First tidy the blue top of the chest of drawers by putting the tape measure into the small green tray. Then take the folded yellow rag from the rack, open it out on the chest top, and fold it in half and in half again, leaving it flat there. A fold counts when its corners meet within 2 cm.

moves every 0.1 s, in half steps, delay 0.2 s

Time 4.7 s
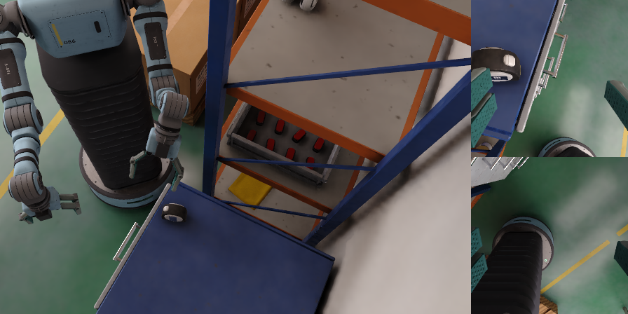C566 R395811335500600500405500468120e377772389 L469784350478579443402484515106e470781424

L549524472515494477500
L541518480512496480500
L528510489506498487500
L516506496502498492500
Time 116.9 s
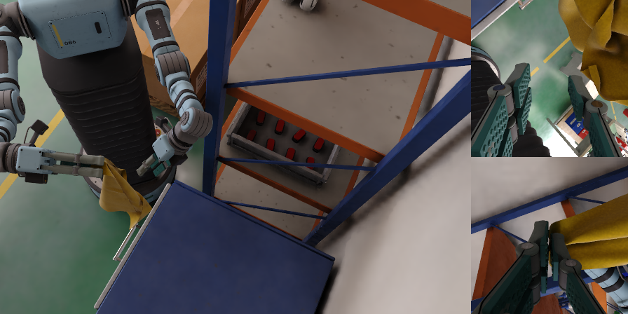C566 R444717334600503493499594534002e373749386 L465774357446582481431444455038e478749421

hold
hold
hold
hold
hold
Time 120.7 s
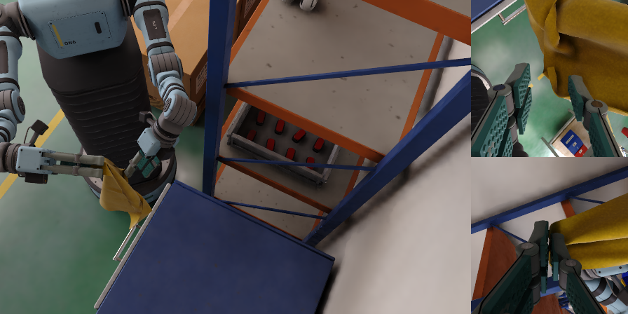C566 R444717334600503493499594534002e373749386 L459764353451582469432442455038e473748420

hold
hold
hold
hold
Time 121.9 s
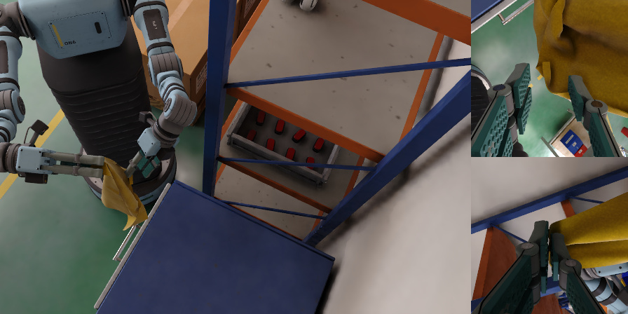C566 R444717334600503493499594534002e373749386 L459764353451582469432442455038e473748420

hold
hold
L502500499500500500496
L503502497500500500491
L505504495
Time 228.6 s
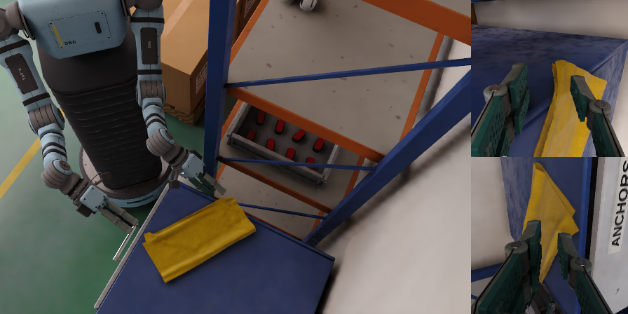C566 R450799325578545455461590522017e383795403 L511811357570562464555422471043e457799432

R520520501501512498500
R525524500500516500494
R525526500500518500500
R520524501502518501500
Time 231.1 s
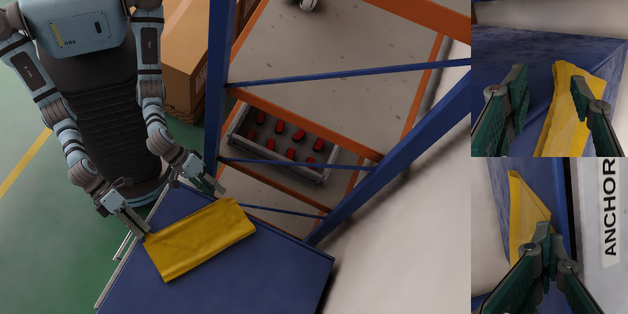C566 R458811324569545443466589530000e390797409 L511811357570562464555422471043e457799432

R494502490
R493502488
R492502485
R492502485
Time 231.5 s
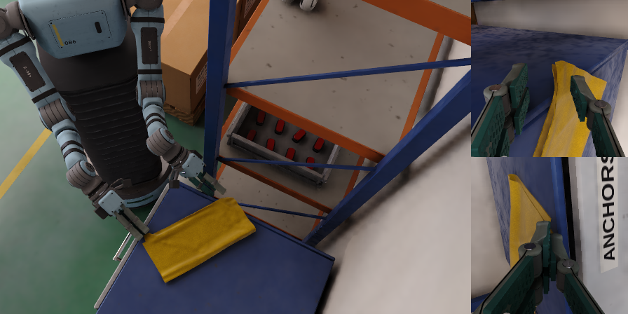C566 R456811323569545443466589530000e389796407 L511811358570562464555422471043e457799432

R491502487
R492502490
hold
hold
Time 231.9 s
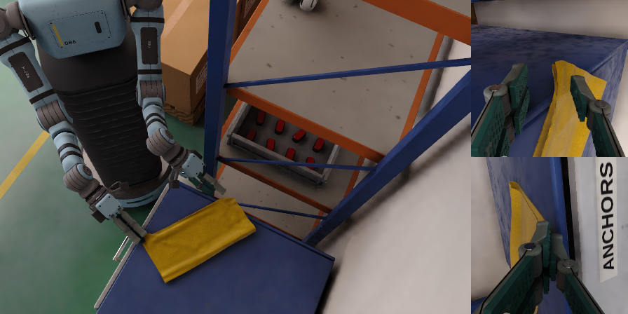C566 R455811320569545443466589530000e388795406 L511811358570562464555422471043e457799432

R499502498
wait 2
R501496498500500500500
R501490498
R502482499498498499500
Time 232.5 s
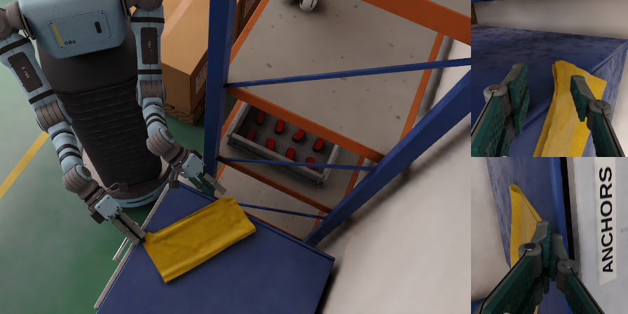C566 R455811320569545443466589530000e388795405 L511811357570562464555422471043e457799432

R506480500496498499500
R516486496496500499500
R527494491496502499500
R533498486
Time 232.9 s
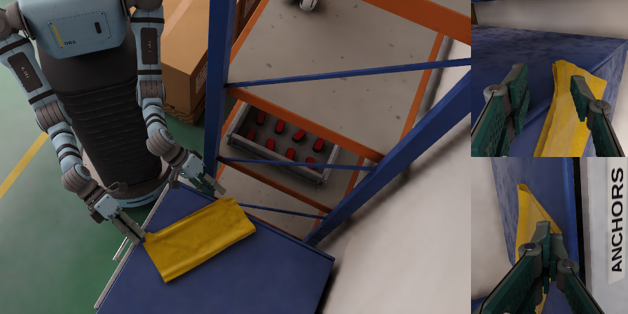C566 R456808319570544443466590528000e389793405 L511811357570562464555422471043e457799432

R533500486
R521506491
R509512496
R502516499502500501500
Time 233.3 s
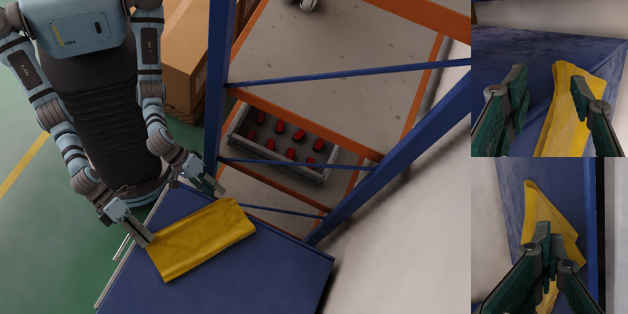C566 R462808317569543442467590527000e391787402 L511811357570562464555422471043e457799432

R500514500
R500508500
R499504502500498500500
R498504506502496501500
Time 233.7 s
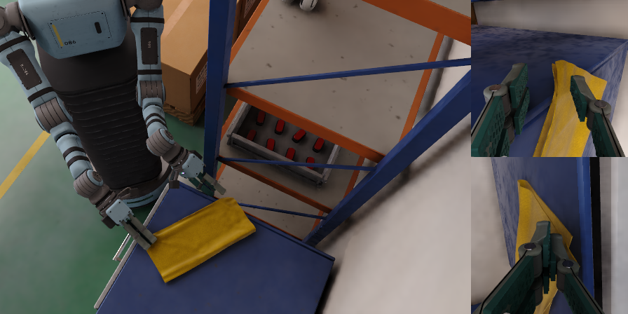C566 R463811316569543442467590528000e392785401 L511811357570562464555422471043e457799432

R495504509502494501500
R493504517502494501500
R490504522502494501500
R491504527502494501500
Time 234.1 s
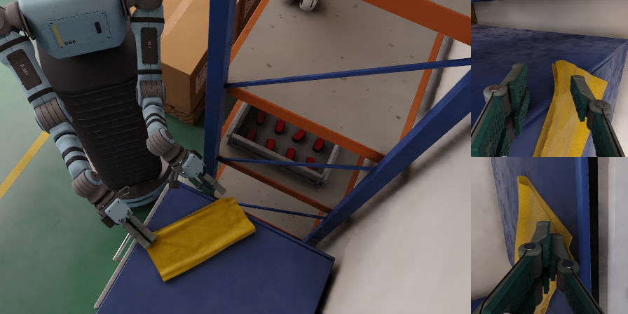C566 R462811318571544445466590527000e391787402 L511811357570562464555422471043e458799432

R491504527
R492504521500498500500
R494504515500498500500
R497504510
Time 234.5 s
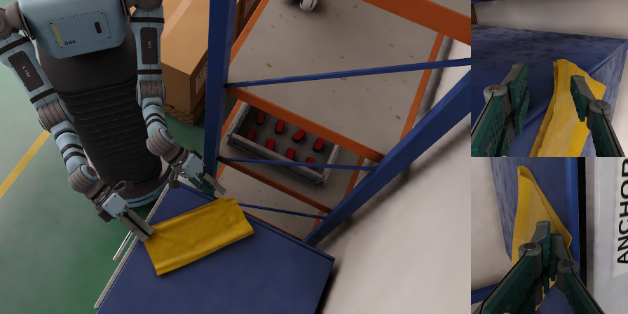C566 R460811323572544447465590526000e390794406 L511811357570562464555422471043e458799432

R499500504500498500500
R499486502500496500500
R497472503500494500510
R490470508500490500507
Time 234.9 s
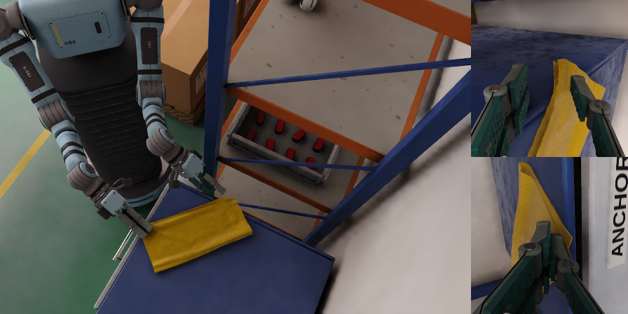C566 R460810324573543448465590526000e390795407 L511811357570562464555422471043e457799432

R482476514500486500514
R468486527500482500500
R459494539499480498518
R456500540499480496500
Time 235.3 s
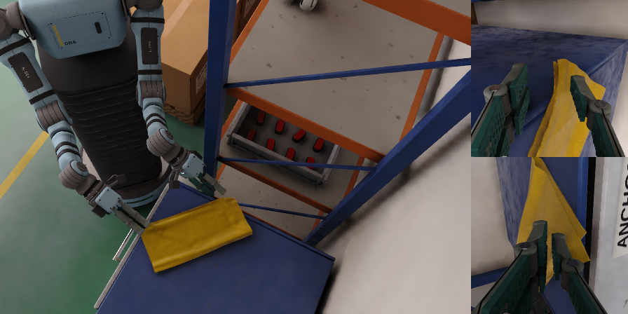C566 R456805328578544454463590522014e387797406 L511811357570562464555422471043e458799432

R464504534499482496500
R476510520499488496500
R485514508499494496500
R493514502499496498500
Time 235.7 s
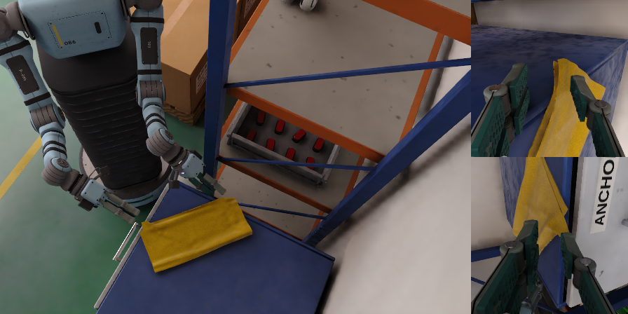C566 R448805334583541462463591517023e380804408 L510811357570562464555422471043e458799432

R498514501
hold
hold
hold
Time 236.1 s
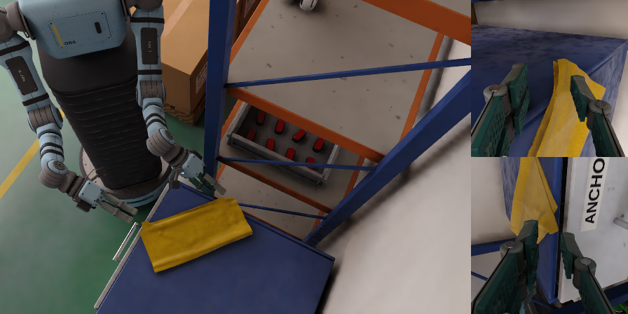C566 R447808335584540464464592516023e378805409 L511811357570562464555422471043e458799432

R501504502
R503510503
R508516502501502498500
R512518503
R514516502500502500500
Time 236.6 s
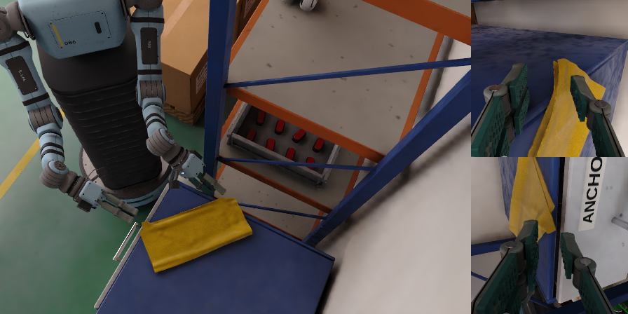C566 R448809335584540464464592516023e379805409 L511811357570562464555422471043e457799432

R514512502
R515506500
R515504500498502499500
R516502496
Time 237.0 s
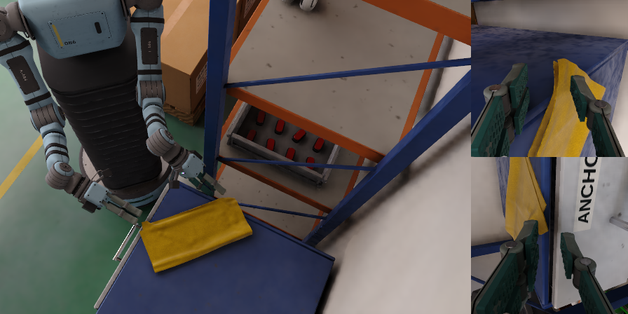C566 R451812335584539463464592516023e380805410 L511811357570562464555422471043e457799432

R519500493499502498497
R519498491501500498500
R519498491
R515500492
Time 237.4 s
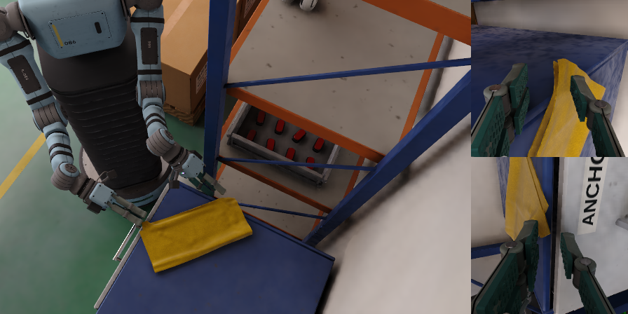C566 R454813334584538462465593516020e383803409 L511811357570562464555422471043e457799432

R510500494498500499496
hold
R508498494499500498494
hold
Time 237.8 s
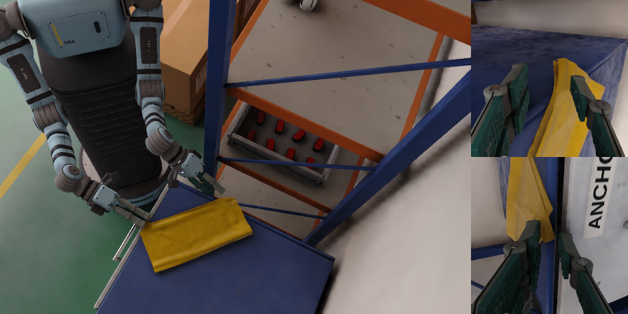C566 R456813333584538462465592516017e383802408 L510811358570562464555421471043e457799432

R507498496498500499497
R500500500
hold
hold
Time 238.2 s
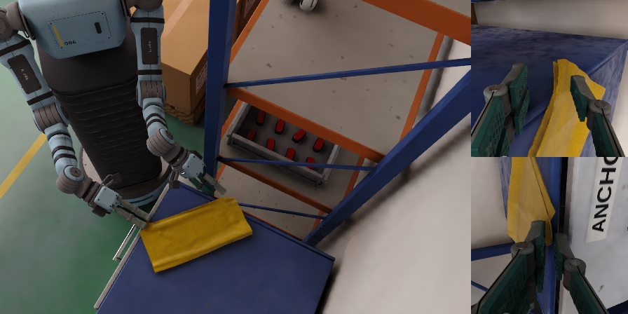C566 R457813332585538462466593516005e384801408 L511812357570562464555422471043e458799432

L498498501
R498500501500500500495
R500502500
hold
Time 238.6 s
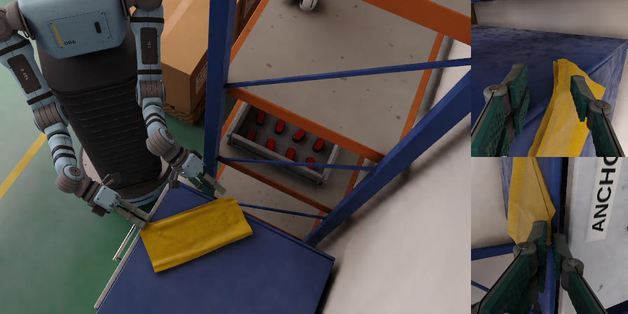C566 R457813332584537462466593515003e383802408 L510811357570562464555421471043e458799432

hold
hold
hold
R499500502
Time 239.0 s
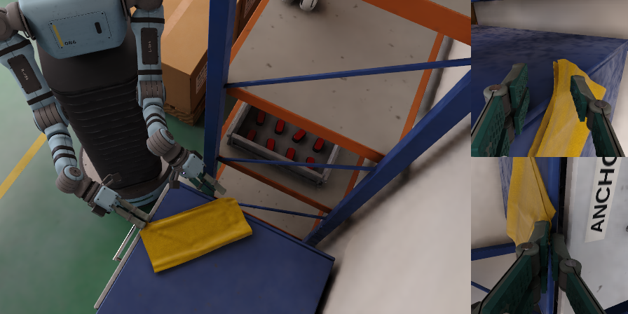C566 R457813332584538462466593515002e383802408 L511811357570562464555422471043e458799432

hold
L500500500
R500498500
R500494500
R500488500
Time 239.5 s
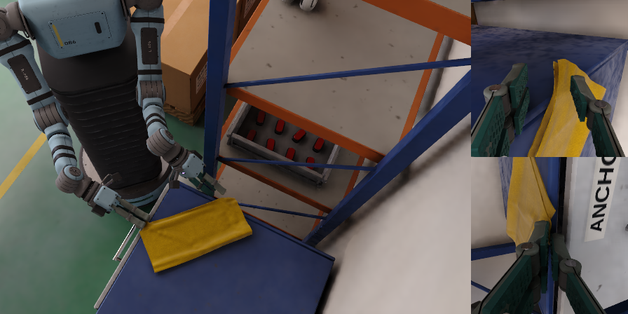C566 R457813333584538462466593515002e383802409 L511811357570562464555422471043e458799432

R500482500
R500480500
R501482498
R500488500
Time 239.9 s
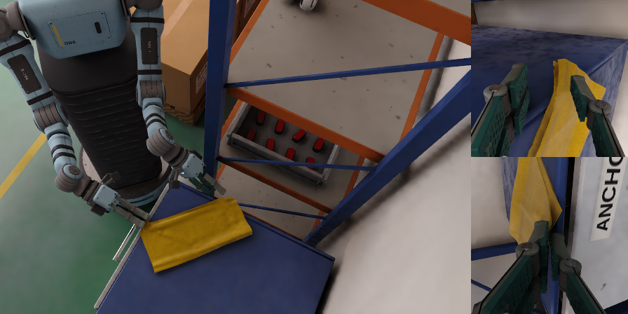C566 R457810332584538462466593515002e384801408 L511811357570562464555422471043e458799432

R500494500
hold
hold
hold
R499496498
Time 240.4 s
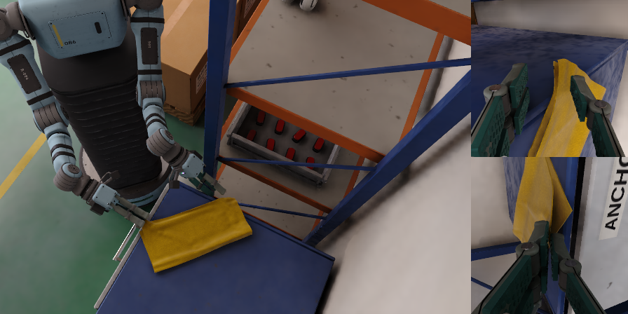C566 R457808332584538462466593515002e384801408 L511811357570562464555422471043e458799432

R499492496
R498488491
R497488489
R497488489
R497490489
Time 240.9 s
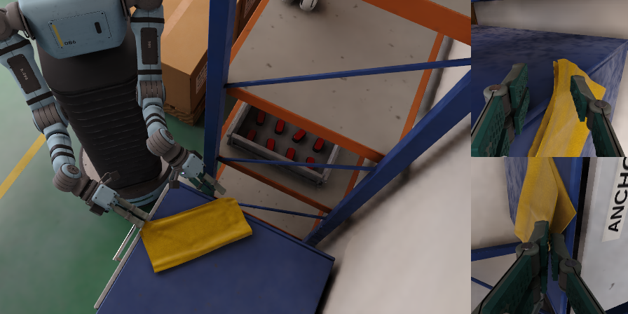C566 R456807331584538462466593515002e384799406 L511811357570562464555422471043e458799432

R497494489
R497496489
R496500491
R496502493
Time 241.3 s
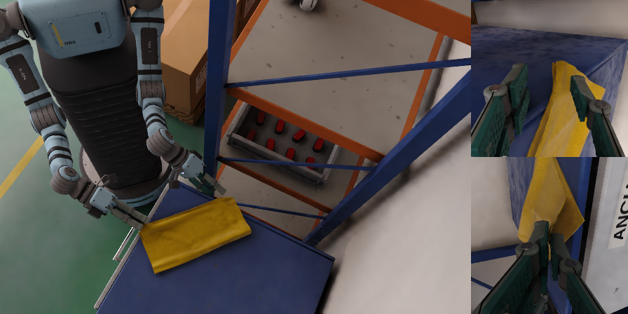C566 R456805328585537462466593515002e383797404 L511811357570562464555422471043e457799432

R496504491
R496504491
R496506493
R497510495
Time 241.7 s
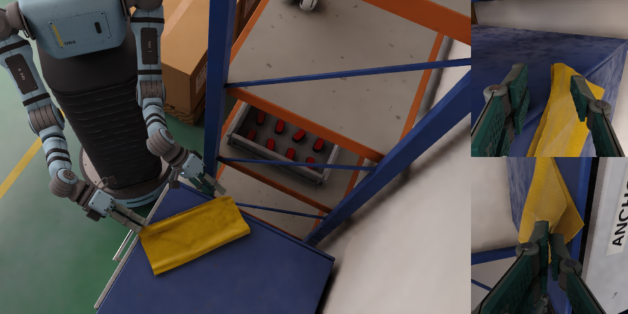C566 R455806326585537462466593515002e383795402 L511811357570562464555422471043e458799432

R499510496
R499506496
R499502498
hold
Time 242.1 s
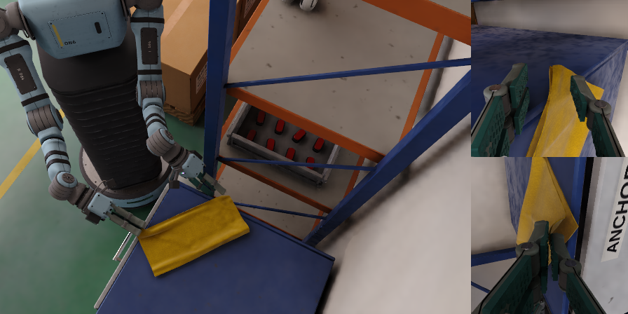C566 R455808325585537462466593515002e382795402 L511811357570562464555422471043e458799432

hold
hold
R500496500501500498500 L498492501
R502490499 L495484503499502498492
R503484497499502496500 L491474504499504498500
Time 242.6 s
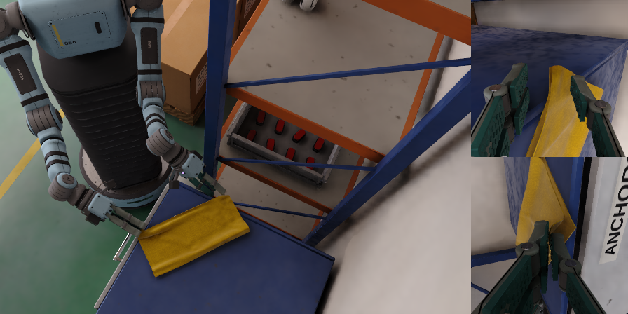C566 R455808325585537462466593515002e382795401 L511811357570562464555422471043e457799432

R505480495497504495500 L487470503501506498486
R505478495497504495500 L484470500502508499500
R505478495497504495500 L480474497502510501493
R506482493498504493500 L479482494503512503500
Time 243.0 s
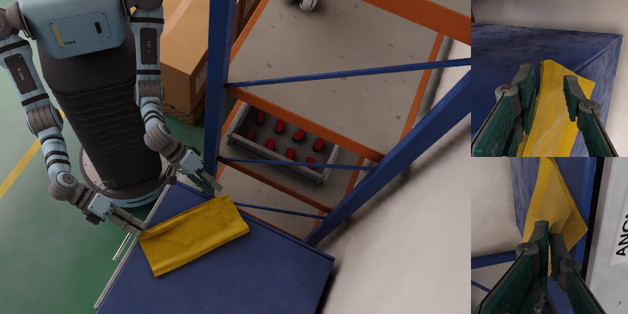C566 R456804324585535460469594515002e383794401 L508805358569561461553421469029e456799432

R506484491496502493500 L475488491505514503493
R506486491497502495500 L471492486505518503500
R505488491499504498500 L466494480505522505495
R506488491499504498500 L463496477502526507500
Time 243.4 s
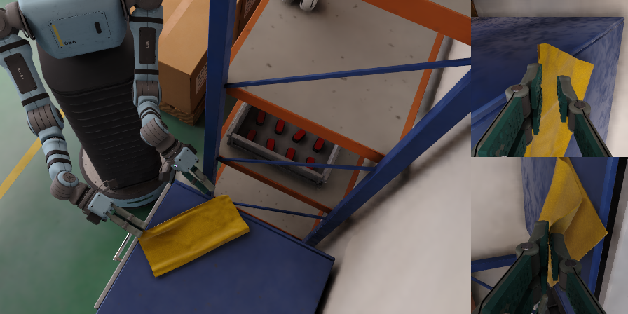C566 R457801323585530458473595514002e383793401 L504802356564563457551423463015e454798431

R506488491497504497500 L461496477502530507500
R507488489497504497500 L464498480500530506497
R507488489497504497500 L468500481498530506491
R507490489499504498500 L472504482497530505500
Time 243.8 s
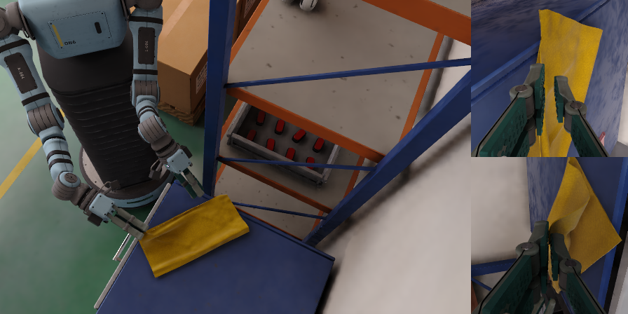C566 R459798320585528455475596513002e384791400 L495802351551567446545426450003e453797431

R509490490499504496500 L476510483497530505500
R509492488499504496500 L479514484495530505500
R508494488499504498500 L483516485492530506500
R505496489498504499500 L487516488491524504500
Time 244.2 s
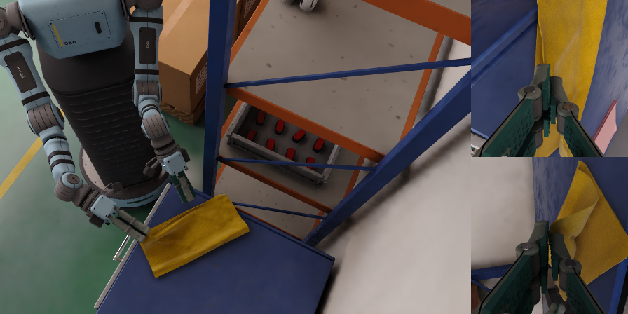C566 R460797318584526453478597513002e386788399 L490803348536567435536426444000e455799432

R504498493 L491512494491518502500
R503498497 L497506497
L500502500498504501500
hold
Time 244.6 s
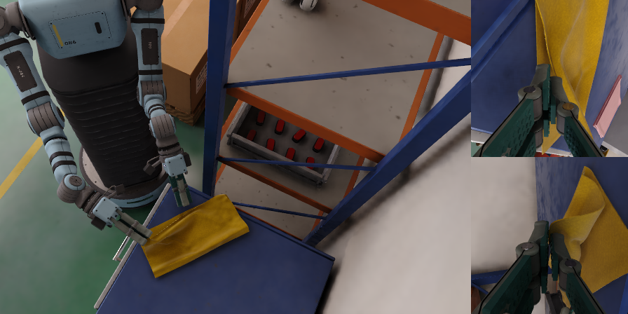C566 R461796316584525451478597512002e386785398 L488806346527564428530423443000e458803435

hold
L497500495502500499510
R500498500501498498500 L496502491504502499516
L493502486505502497500
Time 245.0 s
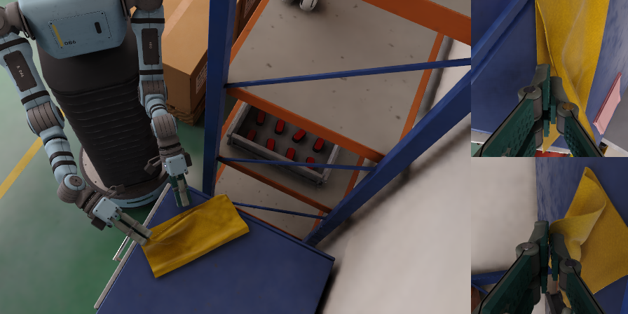C566 R461796316584525451478597512002e386785398 L488806345526564428530424443000e458802435

R500496500498496499500 L493502481507502496521
R502496501498496499500 L494500478507502496500
R500496500500494500500 L496500476507502496505
R500496500501494498500 L497500474505502497500
